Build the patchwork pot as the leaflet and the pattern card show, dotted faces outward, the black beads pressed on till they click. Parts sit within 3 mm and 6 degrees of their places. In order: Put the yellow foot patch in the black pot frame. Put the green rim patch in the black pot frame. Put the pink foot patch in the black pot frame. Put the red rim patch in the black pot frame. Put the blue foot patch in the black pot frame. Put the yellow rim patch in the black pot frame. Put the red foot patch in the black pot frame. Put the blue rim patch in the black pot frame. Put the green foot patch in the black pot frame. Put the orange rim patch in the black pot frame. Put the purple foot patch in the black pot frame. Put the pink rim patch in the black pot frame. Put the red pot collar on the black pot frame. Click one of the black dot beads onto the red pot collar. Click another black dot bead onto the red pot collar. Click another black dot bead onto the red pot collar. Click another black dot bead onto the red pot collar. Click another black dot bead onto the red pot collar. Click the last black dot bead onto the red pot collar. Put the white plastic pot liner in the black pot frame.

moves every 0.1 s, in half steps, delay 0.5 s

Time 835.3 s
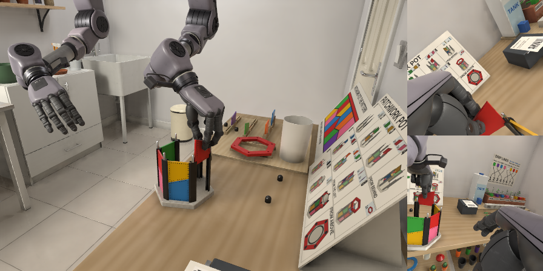C523 R420563408546589499544476414096t515488623i526605624m505606625r484606622l460602603e402506502 L503569390506600493420509559000t515462624i521448626m505447625r488457556l472460551e500503486

L502512498
L502512500
L500498500
hold
hold
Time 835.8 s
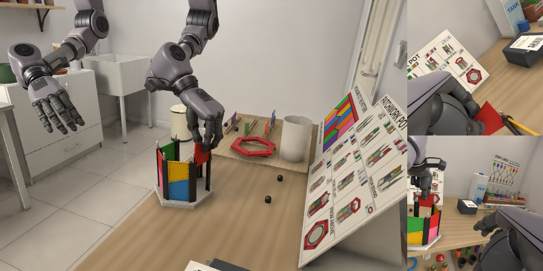C523 R420563408546589499544476414096t515488623i526605624m505606625r484606622l460602603e402506502 L503571391506600492420509559000t515462624i521448626m505447625r488457556l472460551e500503485

L502500500
hold
hold
hold
hold
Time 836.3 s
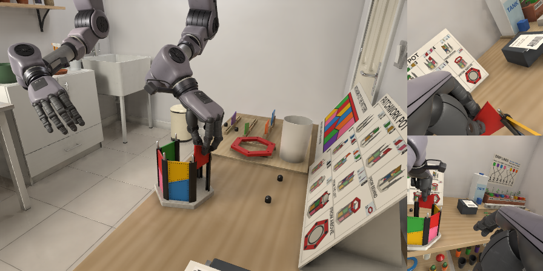C523 R420563408546589499544476414096t515488623i526605624m505606625r484606622l460602603e402506502 L503572390506600492420509559000t515462624i521448626m505447625r488457556l472460551e500503485

L500502502
hold
L498502502
L498506502
L500510500
L500510500
L500508500
L500510500500500502500
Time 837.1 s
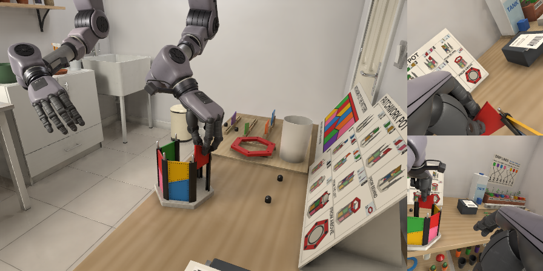C523 R420563408546589499544476414096t515488623i526605624m505606625r484606622l460602603e402506502 L503572391506600492420509559000t515462624i521448626m505447625r488457556l472460551e500503485

L500510500
L500510500
L500510500
L500510500
L500510500
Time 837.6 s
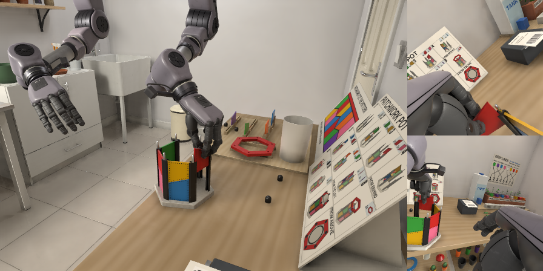C523 R420563408546589499544476414096t515488623i526605624m505606625r484606622l460602603e402506502 L503574391506600492420509559000t515462624i521448626m505447625r488457556l472460551e500503485

L500510500
L500510500
L500510500t502484494i499511495m500504498
L500508500
L500506500
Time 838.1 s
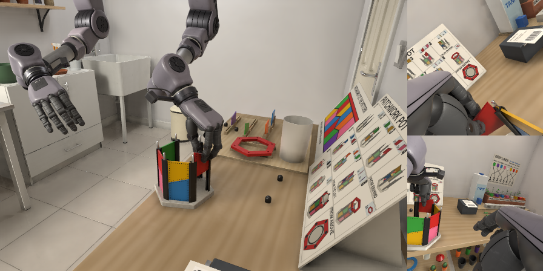C523 R420563408546589499544476414096t515488623i526605624m505606625r484606622l460602603e402506502 L503578391505600492420509559000t515462624i521448626m505447625r488457556l472460551e500503483

hold
hold
Lt502485495
Lt501493498i500505498m500502499
Lt500501500i500499500m500499500
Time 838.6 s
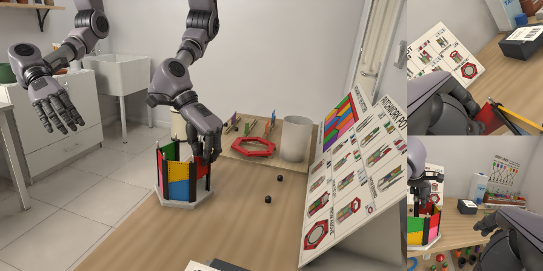C523 R420563408546589499544476414096t515488623i526605624m505606625r484606622l460602603e402506502 L503580391505600492420509559000t515462624i521448625m505447625r488457556l472460551e500504483

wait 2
Lt500501500i500499500m500499500
Lm500498500
Lt500505500i501493500m500495500r500500501l500500501
Lt500507500i501490500m500492500r500501505l500501504
Lt500505500i501492500r500503506l500501504
Lr500502507l500501505
